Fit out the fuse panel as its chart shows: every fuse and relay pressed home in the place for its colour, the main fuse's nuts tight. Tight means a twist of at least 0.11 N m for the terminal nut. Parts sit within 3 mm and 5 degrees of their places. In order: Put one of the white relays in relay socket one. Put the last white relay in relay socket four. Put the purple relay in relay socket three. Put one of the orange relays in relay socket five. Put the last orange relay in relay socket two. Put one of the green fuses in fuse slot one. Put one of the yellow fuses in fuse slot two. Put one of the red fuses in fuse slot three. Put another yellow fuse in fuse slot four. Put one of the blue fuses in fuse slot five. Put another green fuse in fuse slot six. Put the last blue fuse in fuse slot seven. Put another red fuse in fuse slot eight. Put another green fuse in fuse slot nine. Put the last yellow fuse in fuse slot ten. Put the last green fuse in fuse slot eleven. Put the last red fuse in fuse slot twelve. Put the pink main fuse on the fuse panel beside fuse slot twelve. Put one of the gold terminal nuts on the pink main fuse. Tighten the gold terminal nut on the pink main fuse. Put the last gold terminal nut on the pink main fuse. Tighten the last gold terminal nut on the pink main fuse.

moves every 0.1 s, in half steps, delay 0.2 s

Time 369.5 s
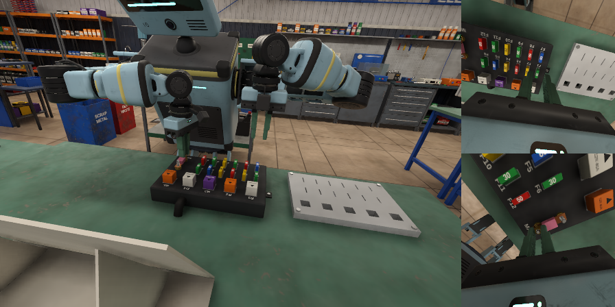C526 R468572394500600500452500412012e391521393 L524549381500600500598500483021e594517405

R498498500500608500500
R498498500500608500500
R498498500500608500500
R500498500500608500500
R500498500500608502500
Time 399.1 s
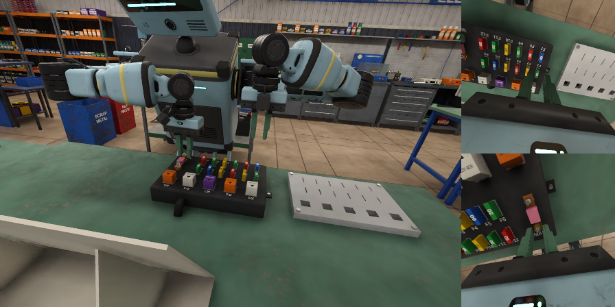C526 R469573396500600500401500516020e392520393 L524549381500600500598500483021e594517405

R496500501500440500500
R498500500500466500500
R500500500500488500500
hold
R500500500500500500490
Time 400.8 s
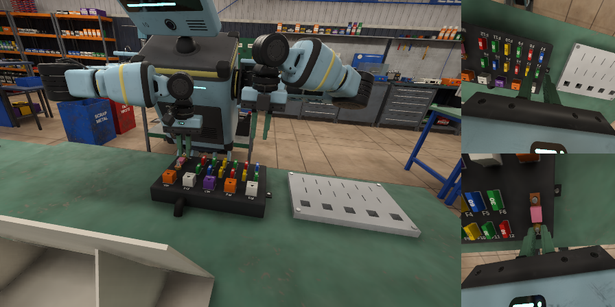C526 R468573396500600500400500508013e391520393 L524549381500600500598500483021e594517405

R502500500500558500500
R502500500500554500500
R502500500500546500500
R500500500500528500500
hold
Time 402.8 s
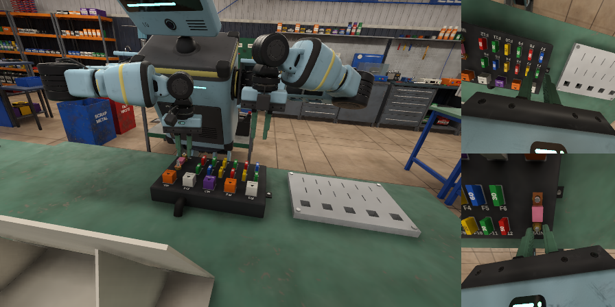C526 R468573396500600500401500486020e391520393 L524549381500600500598500483021e594517405

R500500500
R500500500
R500500500500500500490
hold
hold
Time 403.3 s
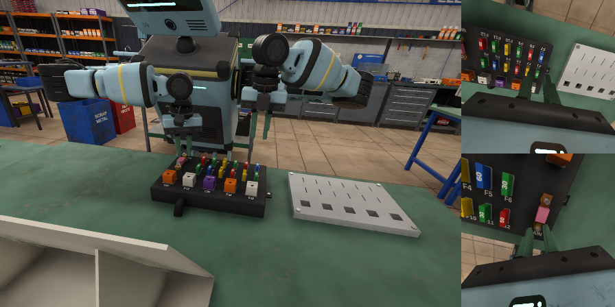C526 R468573396500600500406500466019e391520393 L524549381500600500598500483021e594517405

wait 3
R502500500500520500500
R502500502500540500500
R502500502500554500500
R504500499500562500500
R504500499500566500500
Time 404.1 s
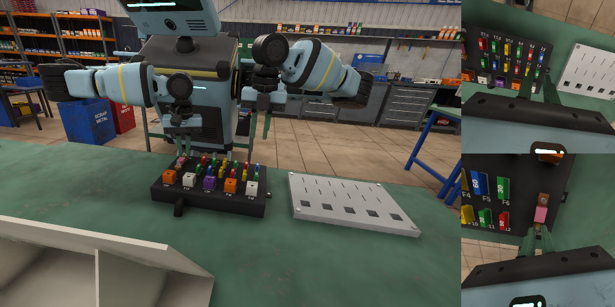C526 R468573396500600500402500480012e391520393 L524549381500600500598500483021e594517405

R504498499500564500500
R504498499500562500500
R504498499500558500500
R502498500500552500500
R502498500500544500500e500490500
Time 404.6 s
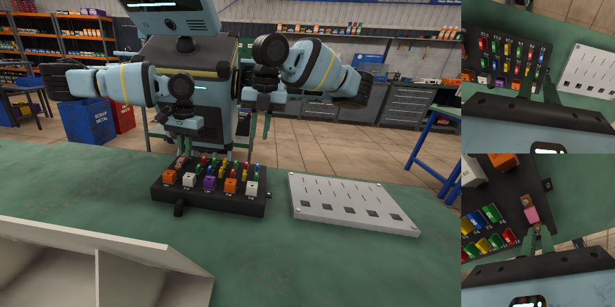C526 R469573396500600500407500537012e392520393 L524549381500600500598500483021e594517405

R500498500500526500500
R500498500500510500500
hold
hold
hold
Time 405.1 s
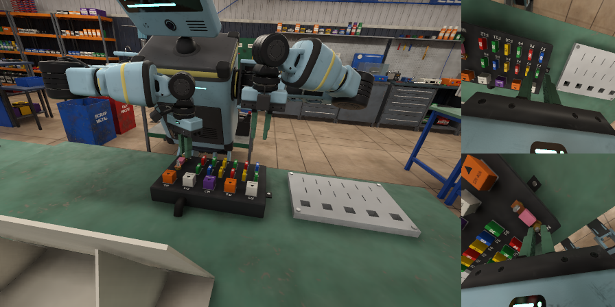C526 R469573396500600500423500564012e392519393 L524549381500600500598500483021e594517405

hold
R498496500
hold
hold
R500500500
hold
hold
hold
R500500500500500500507
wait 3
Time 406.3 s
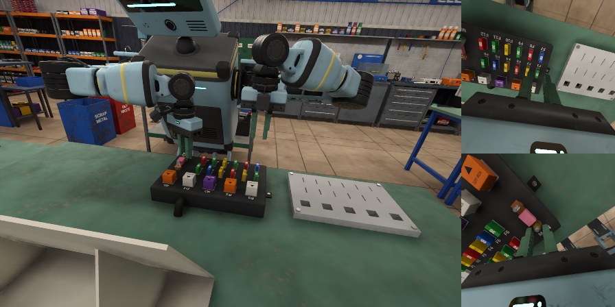C526 R469573396500600500423500564019e392519393 L524549381500600500598500483021e594517405

R498500500500492500500
R498498500500470500500
R496498503500448500500
R496500503500430500500
R496500501500420500500
R496500501500416500500
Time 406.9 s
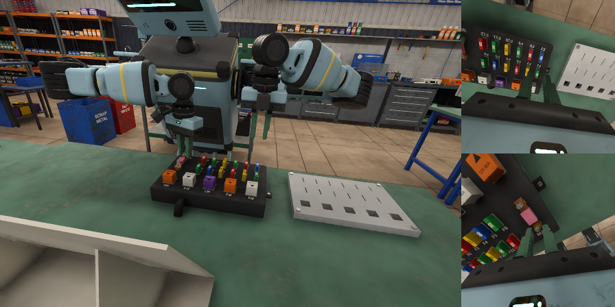C526 R469573396500600500412500547019e392519393 L524549381500600500598500483021e594517405

R496500501500420500500
R498500498500430500500
R498500498500448500500
R500500498500474500500
hold
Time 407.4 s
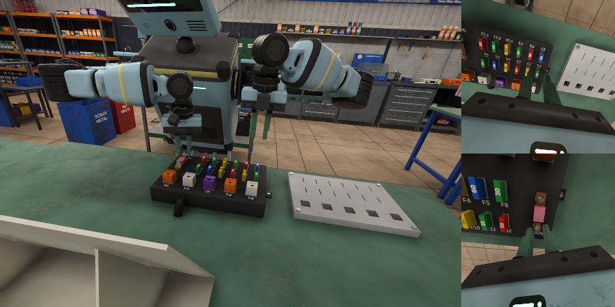C526 R468573396500600500403500477019e391521393 L524549381500600500598500483021e594517405

R500500500
R500500500500500500490
hold
hold
hold
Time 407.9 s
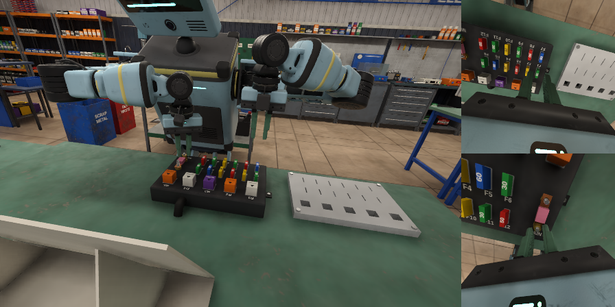C526 R468573396500600500406500466013e391521393 L524549381500600500598500483021e594517405

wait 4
R502502500
hold
hold
R502502500500520500500
R502502500500540500500
R504502499500554500500
R504502499500562500500
R504502499500566498500
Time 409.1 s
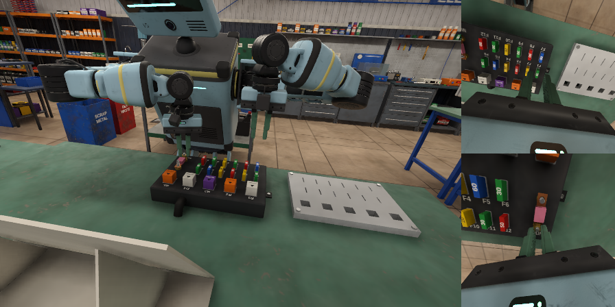C526 R468573396500600500401500484013e391521393 L524549382500600500598500483021e594517405

R504502499500566500500
R504502497500562500500e502490500
R504502497500556500500
R504502497500552500500
R504500497500546500500
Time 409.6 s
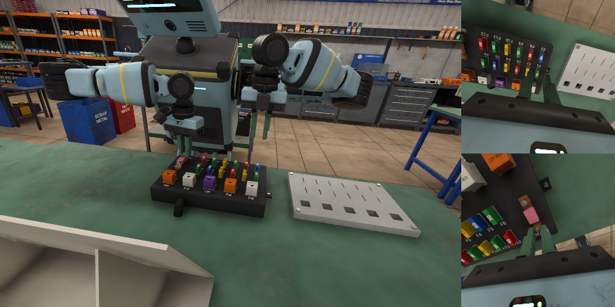C526 R469573396500600500409500541013e392520393 L524549382500600500598500483021e594517405

R502500498500528500500
hold
hold
R502500500498500500514
R502500500498500500507
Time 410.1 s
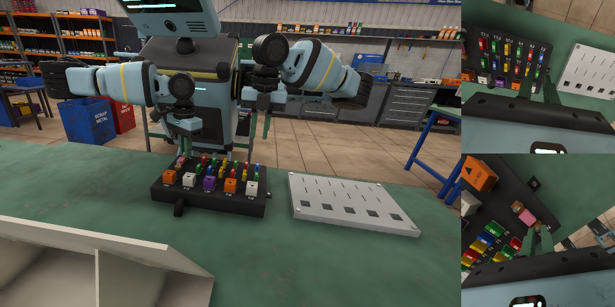C526 R469573396500600501423500564013e392519393 L524549381500600500598500483021e594517405

hold
hold
R498500500500496500500
R498500500502476500500
R496500501502454500500
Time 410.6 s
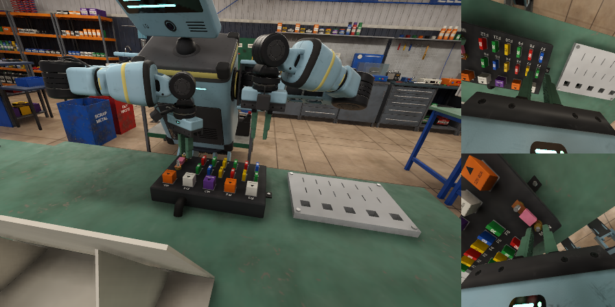C526 R470573396500600500423500564020e393519393 L524549381500600500598500483021e594517405

R496500503500434500500
R496500503500422500500
R496500501500416500500
R496500501500418500500
R496500501500426500500
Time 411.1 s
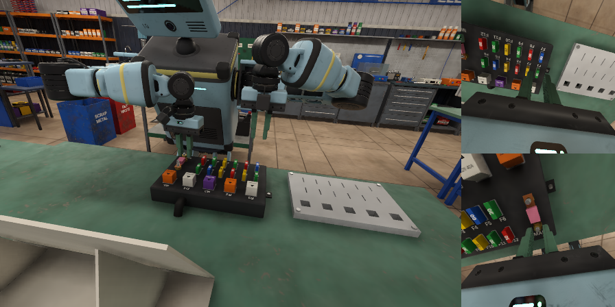C526 R469573396500600500401500516020e392520393 L524549381500600500598500483021e594517405

R498500500500442500500
R498500498500466500500
hold
R500500500
R502500500500502500490
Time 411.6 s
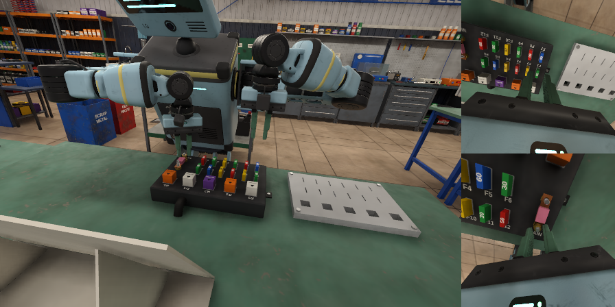C526 R468573396500600500406500465020e391521393 L524549381500600500598500483021e594517405

hold
R500500500
hold
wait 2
R500500502500518498500
R502500502500540498500
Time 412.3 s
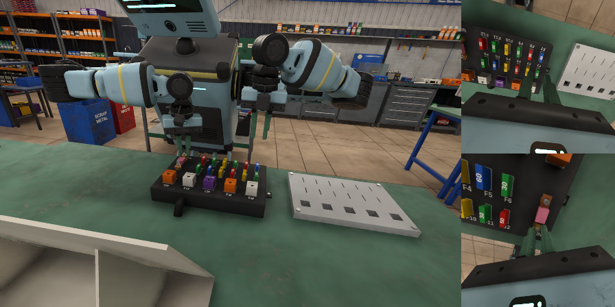C526 R468573396499600500406500466013e391521393 L524549381500600500598500483021e594517405

R502500502500554500500
R502500502500562500500
R502500502500564500500
R502500502500564500500e504490501
R504500499502562500500
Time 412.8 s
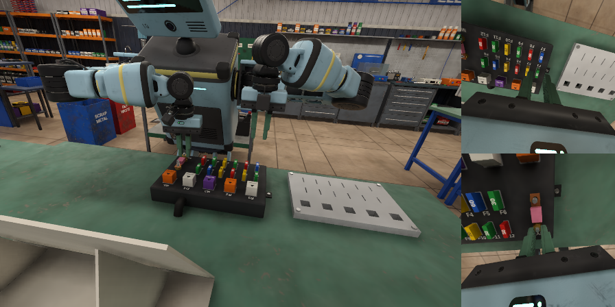C526 R468573396500600500400500508013e391521393 L524549381500600500598500483021e594517405

R502500500502558500500
R502500500500552500500
R502500500500544500500
R502500500500528500500
hold
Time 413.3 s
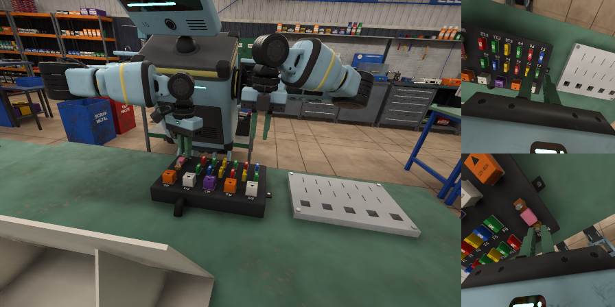C526 R469573396500600500418500558013e392519393 L524549381500600500598500483021e594517405

hold
R500500500500500500514
R500500500500500500507
hold
R500500500
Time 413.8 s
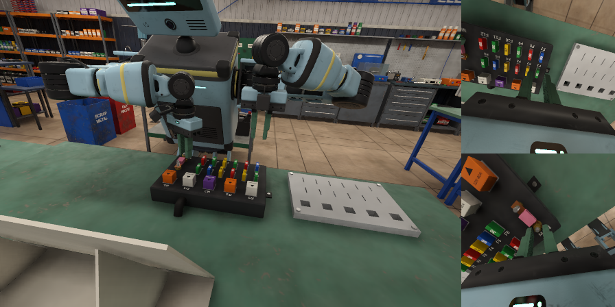C526 R469573396500600500424500565026e392519393 L524549381500600500598500483021e594517405

R500500500500496500500
R500500500500476500500
R498500500500454500500
R496500503500434500500
R496500503500422500500
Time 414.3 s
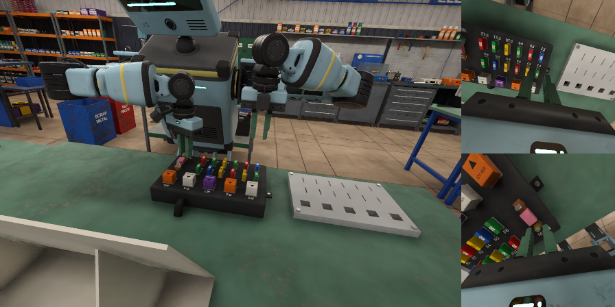C526 R469573396500600500416500555020e392519393 L524549381500600500598500483021e594517405

R496502501500416500500
R496502499500418500500
R496500499500428500500
R496500501500442500500
R498500500500466500500
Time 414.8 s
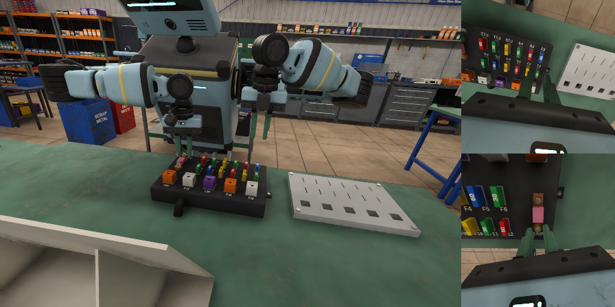C526 R468573396500600500401500486020e391521393 L524549381500600500598500483021e594517405

hold
hold
R500500500500500500490
hold
hold
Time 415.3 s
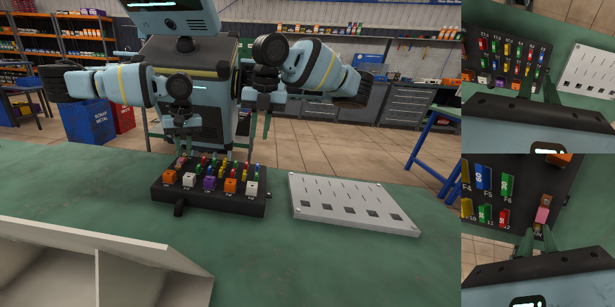C526 R468573396500600500406500466020e391521393 L524549381500600500598500483021e594517405

hold
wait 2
R502500500500520500500
R502500500500540500500
R504500501500554500500
R504500501500562500500
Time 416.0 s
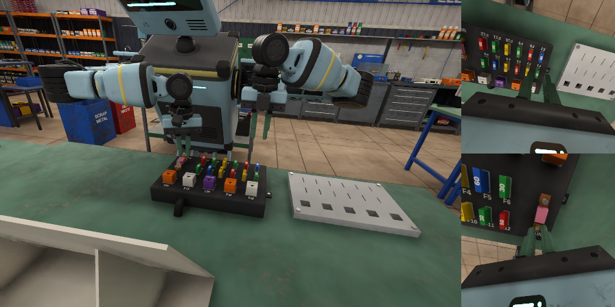C526 R468573396500600500403500475013e391521393 L524549381500600500598500483021e594517405

R504500501500566500500e504490499
R504500499500564500500
R504500499500560500500
R504500499500556500500
R502500500500554500500
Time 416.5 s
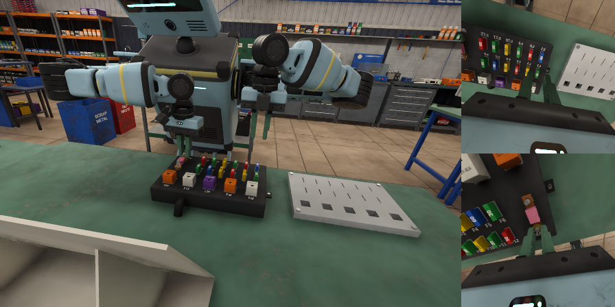C526 R469573396500600500405500531013e392520393 L524549381500600500598500483021e594517405

R502500500500546500500
R502500500500526500500
R500500500500510500500
hold
hold
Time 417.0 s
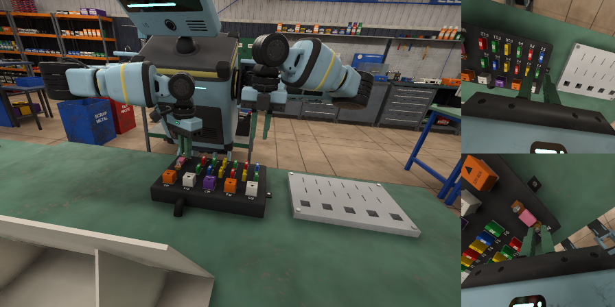C526 R469573396500600500423500564013e392519393 L524549381500600500598500483021e594517405

R500500500500500500507
hold
hold
hold
R500500500500496500500
R500500500500476500500
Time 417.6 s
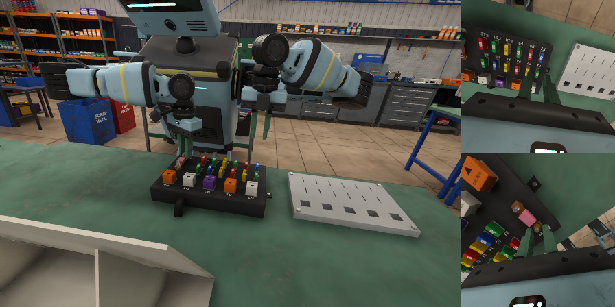C526 R469573396500600500424500565020e392519393 L524549381500600500598500483021e594517405

R498500500500454500500
R496500503500434500500
R496500503500422500500
R496500501500416500500
R496500501500416500500
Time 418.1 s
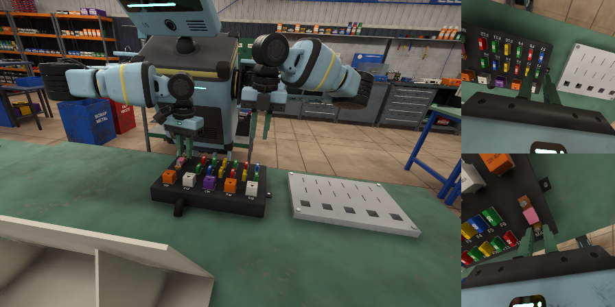C526 R469573396500600500405500531020e392520393 L524549381500600500598500483021e594517405

R496500501500428500500
R498500498500442500500
R498500498500466500500
hold
hold
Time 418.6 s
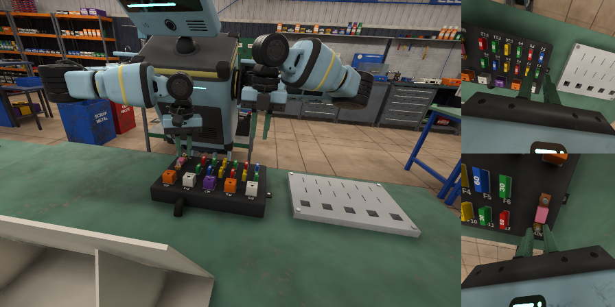C526 R468573396500600500405500468020e391521393 L524549381500600500598500483021e594517405

R500500500500500500490
hold
hold
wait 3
R502500502500520500500
R502500502500542500500
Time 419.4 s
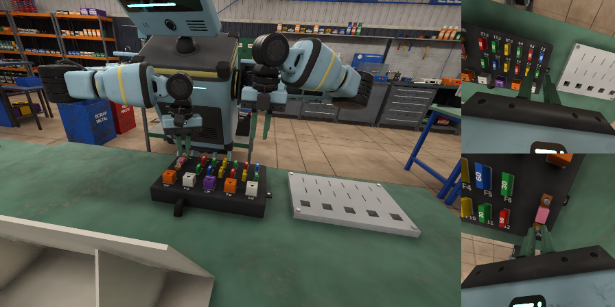C526 R468573396500600500406500465013e391521393 L524549381500600500598500483021e594517405

R504500501500554500500
R502500502500558500500e502490500
R502500500500548500500
R500500500500500500500
hold
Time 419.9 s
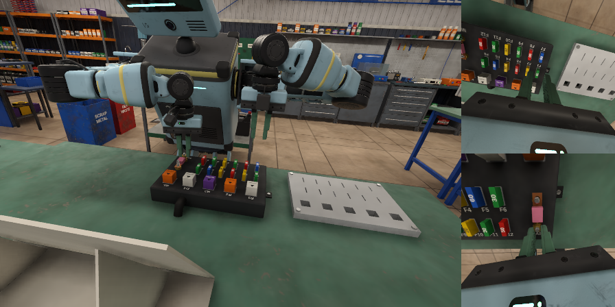C526 R468573396500600500400500501013e392520393 L524549381500600500598500483021e594517405

hold
hold
hold
R500500498500500500490
hold
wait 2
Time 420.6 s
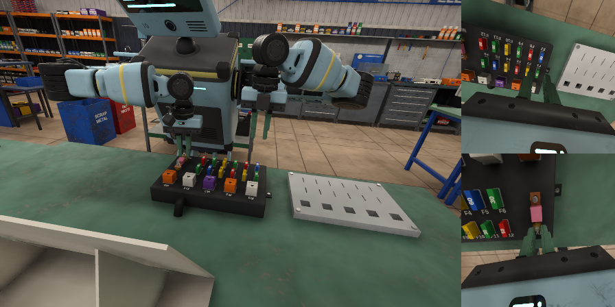C526 R468573396500600500400500500013e391520393 L524549382500600500598500483021e594517405

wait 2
R500500498500504500500
R502500498500506500500
R502500498498508500500
R500498498498508500500
hold
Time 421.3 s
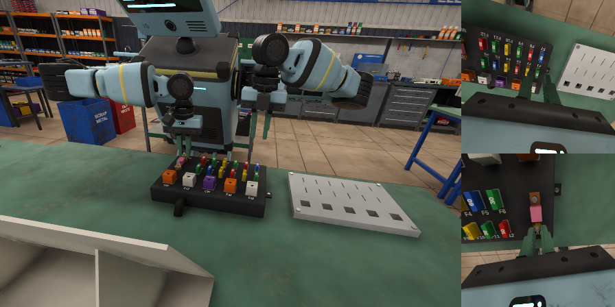C526 R468573396500600501400500503012e392520393 L524549382500600500598500483021e594517405

hold
R500498498500502500500
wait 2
R500498498500504500500
hold
R502498498500504500500
hold
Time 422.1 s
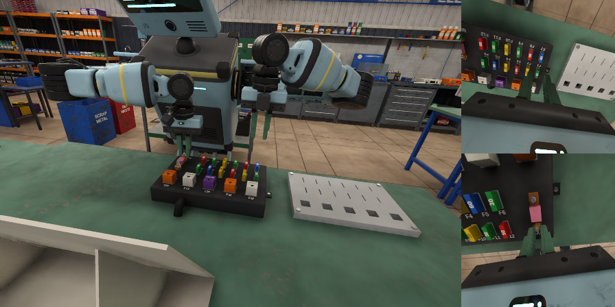C526 R468573396500600500400500506012e392520393 L524549381500600500598500483021e594517405

hold
hold
R500500500500500500500
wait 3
R500500500500500500515
R500500500500500500510
hold
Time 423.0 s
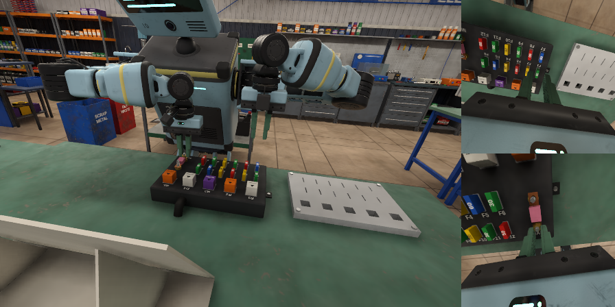C526 R468573396500600501400500507012e392520393 L524549381500600500598500483021e594517405

hold
hold
hold
R500492498
R500480498498502500500
R500468498
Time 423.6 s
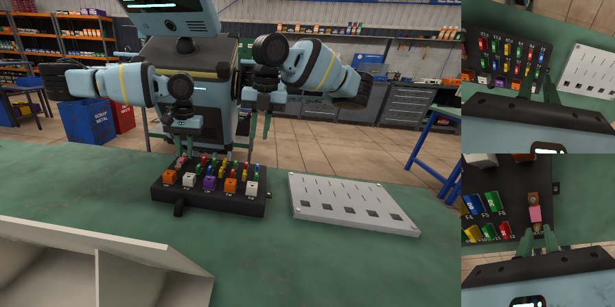C526 R468573396500600501400500507022e392520393 L524549381500600500598500483021e594517405

R495462497
R480462490
R464468483500498500500
R451480479500492500500
R446490476500484500506
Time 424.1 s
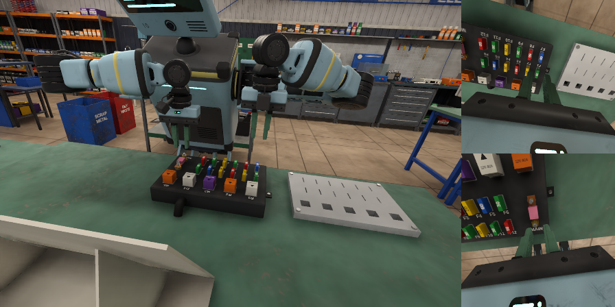C526 R466564395500600500400500508022e390516394 L524549381500600500598500483021e594517405

R446498474500474500500
R446502474500466500500
R444502474502462500500
R444502474500462500500
R448502473500464500500
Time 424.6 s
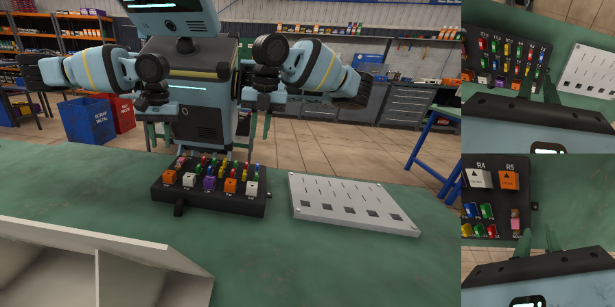C526 R451563388500600500401500486028e377516397 L524549381500600500598500483021e594517405

R448500473500464502500
R448500473500462502500
R446502476500462500500
R446502476500462500500
R448502475500464500500
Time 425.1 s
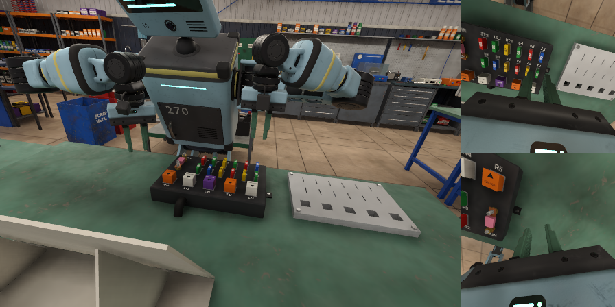C526 R437563381500600500412500452028e365519402 L524549381500600500598500483021e594517405

R448500473500462500500
R448500471500462500500
R448500471500462500500
R446502472500464500500
R446502472498464500500
